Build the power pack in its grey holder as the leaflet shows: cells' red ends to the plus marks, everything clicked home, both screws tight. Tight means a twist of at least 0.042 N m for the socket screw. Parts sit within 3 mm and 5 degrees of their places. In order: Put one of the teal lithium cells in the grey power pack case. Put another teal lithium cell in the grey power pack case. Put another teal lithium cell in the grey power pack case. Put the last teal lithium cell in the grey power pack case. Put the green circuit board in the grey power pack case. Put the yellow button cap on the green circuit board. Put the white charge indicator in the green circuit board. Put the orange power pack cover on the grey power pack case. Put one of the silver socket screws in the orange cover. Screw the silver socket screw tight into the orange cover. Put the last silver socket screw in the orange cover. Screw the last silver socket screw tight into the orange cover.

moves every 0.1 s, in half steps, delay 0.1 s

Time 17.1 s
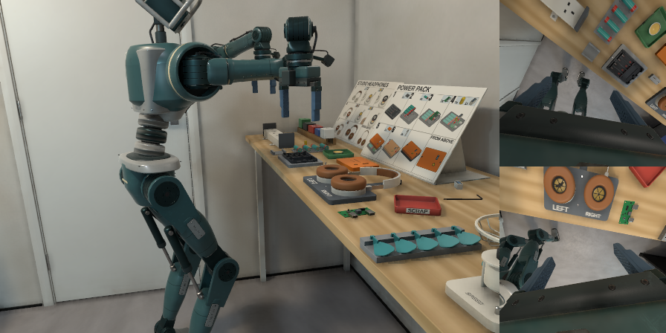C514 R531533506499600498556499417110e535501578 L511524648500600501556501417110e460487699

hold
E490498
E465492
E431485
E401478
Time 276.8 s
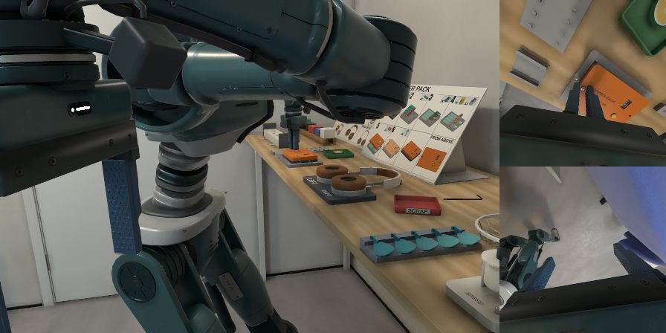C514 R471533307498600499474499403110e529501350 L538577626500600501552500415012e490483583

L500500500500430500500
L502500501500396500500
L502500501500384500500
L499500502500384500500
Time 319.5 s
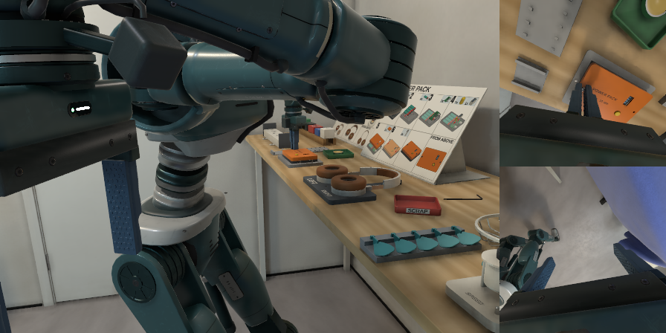C514 R471533307498600499474499403110e529501350 L538577626501600500540500409006e489485583

L500500500500524500500
L500500500500524500500
L500500500500522500500
L500500500500518500500
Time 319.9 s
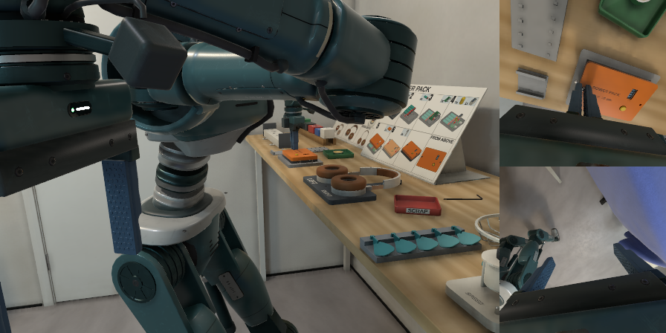C514 R471533307498600499474499403110e529501350 L538577626501600500526500404005e489485583

hold
hold
L500500500500500500515
L500500500500500500507
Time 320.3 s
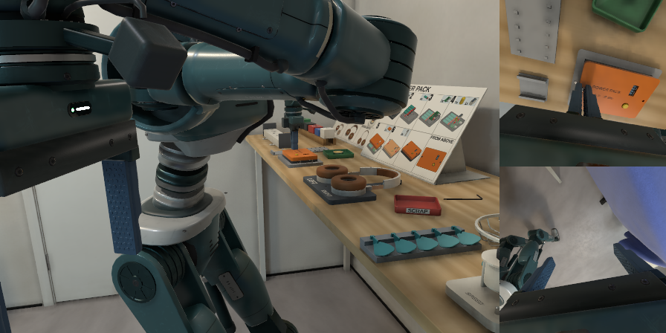C514 R471533307498600499474499403110e529501350 L538577626501600500519500402005e488486583

hold
hold
hold
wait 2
L500500500500478500500
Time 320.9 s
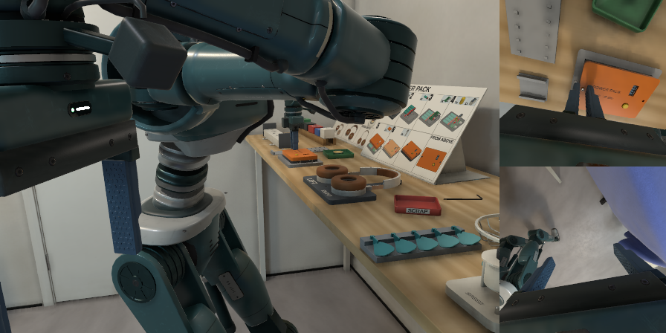C514 R471533307498600499474499403110e529501350 L538577626501600500519500402012e488486583

L500500500500436500500
L500500500500400500500
L500500500500386500500
L500500500499384502500
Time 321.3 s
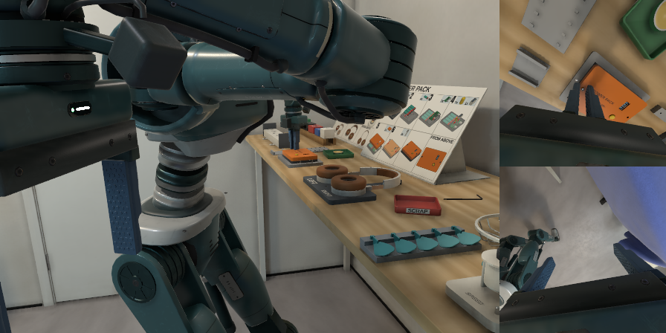C514 R471533307498600499474499403110e529501350 L538577626501600500563500423012e489484583

L502500501500404500500
L502500501500448500500
hold
L497500501
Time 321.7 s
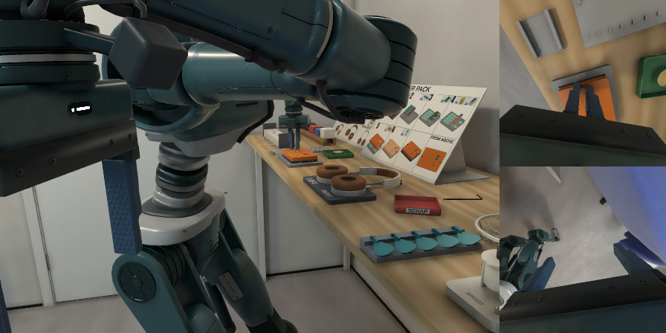C514 R471533307498600499474499403110e529501350 L538577625500600501594500467012e492482583

hold
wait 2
L500500500500500500496
hold
L500500500500500500496
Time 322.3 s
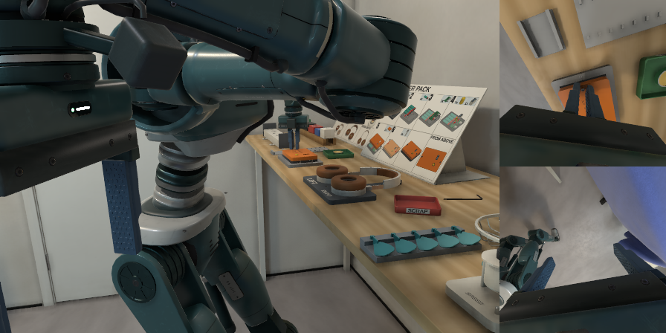C514 R471533307498600499474499403110e529501350 L538577626500600501594500467012e492482583

L500500500500500500497
hold
hold
L500500500500500500504
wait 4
L500500500500506500500
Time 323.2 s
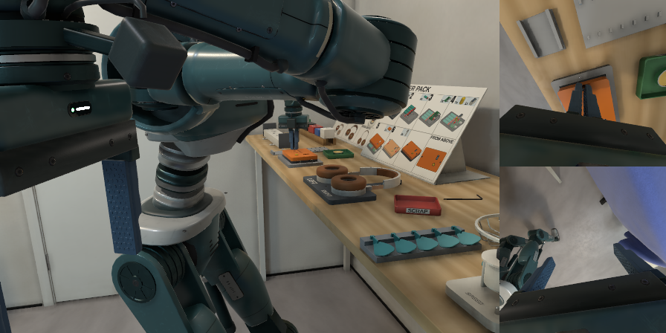C514 R471533307498600499474499403110e529501350 L538577626500600501594500467005e492482583

L500500500500518500500
L500500500500518500500
hold
hold
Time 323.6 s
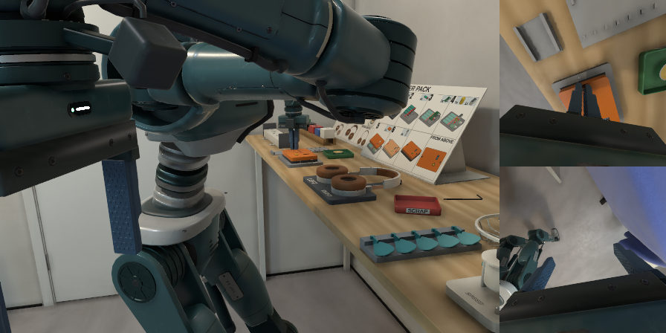C514 R471533307498600499474499403110e529501350 L538577626500600500591500459005e491482583

L500500500500500500514
L500500500500500500507
hold
hold
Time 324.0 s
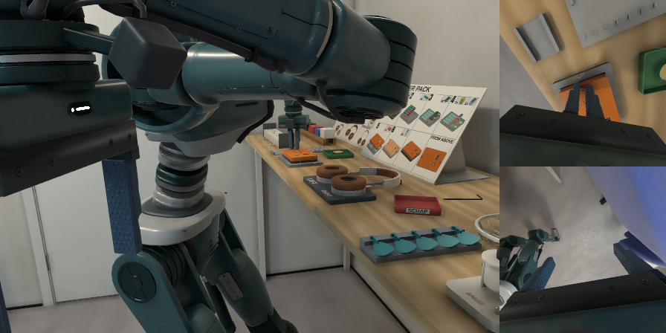C514 R471533307498600499474499403110e529501350 L538577626500600500591500458012e491482583

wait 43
L500500500500500500488
hold
hold
hold
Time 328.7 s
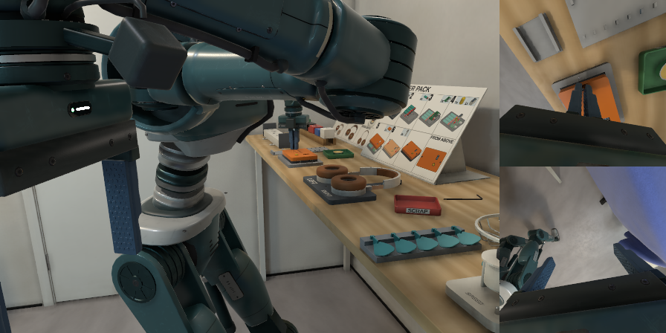C514 R471533307498600499474499403110e529501350 L538577626500600500591500458005e491482583

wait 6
L500500500500506500500
L500500500500512500500
L500498500500516500500
L500500500500500500500
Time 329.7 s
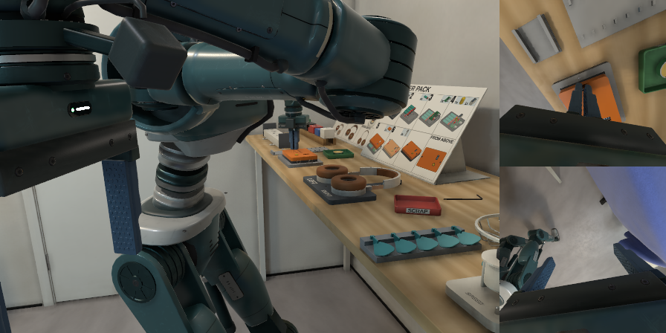C514 R471533307498600499474499403110e529501350 L538577626500600500589500455005e491482583

hold
hold
hold
hold
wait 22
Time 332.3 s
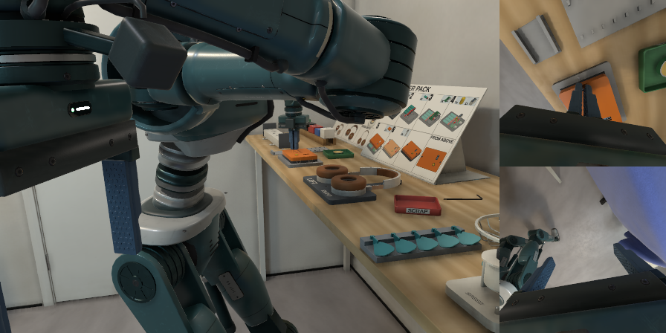C514 R471533307498600499474499403110e529501350 L538577626500600500589500455005e491482583

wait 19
L500500500500502500500
L500500500500504500500
L500500500500506500500
L500500500500506500500
L500500500500506500500
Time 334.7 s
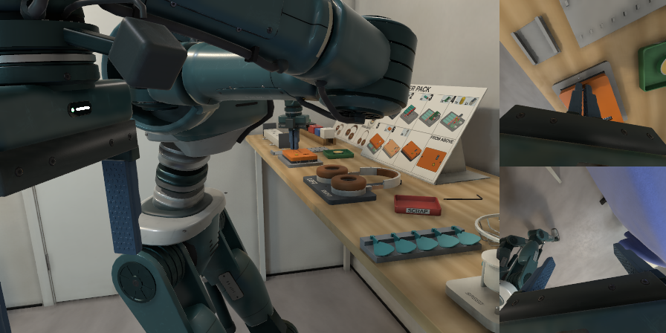C514 R471533307498600499474499403110e529501350 L538577626500600500588500452005e491482583

L500500500500506500500
L500500500500506500500
L500500500500506500500
hold
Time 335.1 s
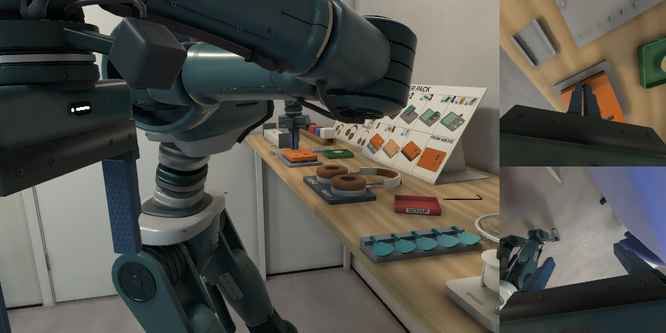C514 R471533307498600499474499403110e529501350 L538577626500600500586500449005e491482583

hold
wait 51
L500490500500500500514
L501476498500502500513
L503464491500504500500
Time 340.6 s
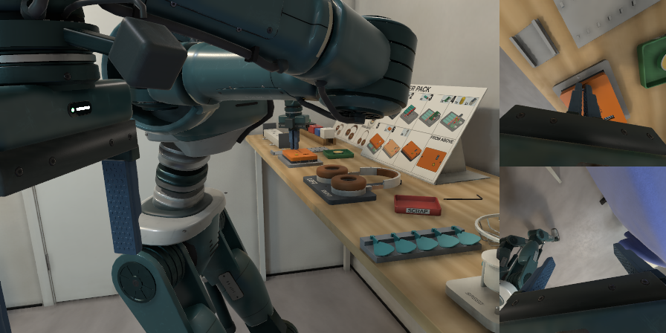C514 R471533307498600499474499403110e529501350 L538577626500600500586500448009e491482583

L509462480500508500500
L517472455500518500500
L527488433500528500500
L533498420499534502500
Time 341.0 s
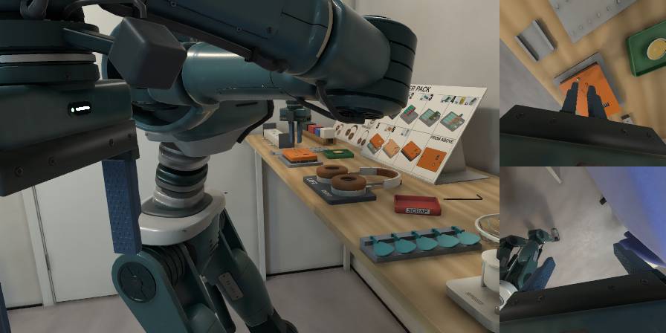C514 R471533307498600499474499403110e529501350 L539570623500600501583500445018e488478581

L534500417499536502500
L535502413500538500500
L534502412500538500500
L535500413500536500500
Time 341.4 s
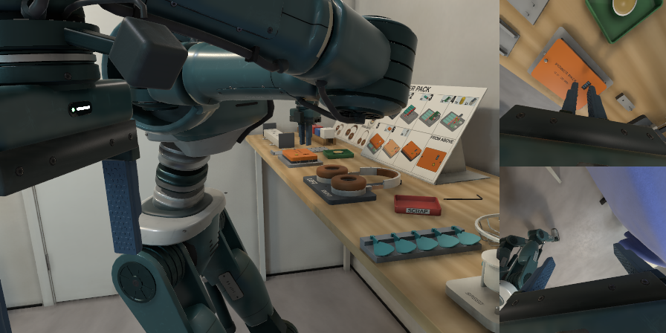C514 R471533307498600499474499403110e529501350 L547569604500600501564501424018e488475580

L535500413498536499500
L535500413498538499500
L533502414500536500500
L532502416499534502500
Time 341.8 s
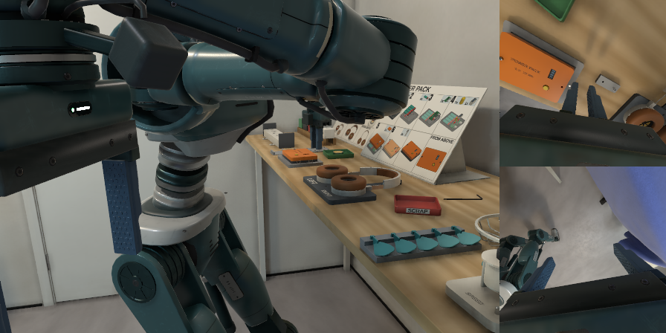C514 R471533307498600499474499403110e529501350 L554570586500600501542500409018e491475581

L530506423499532502500
L522522446500524500500
L511536468500514500500
L503538486
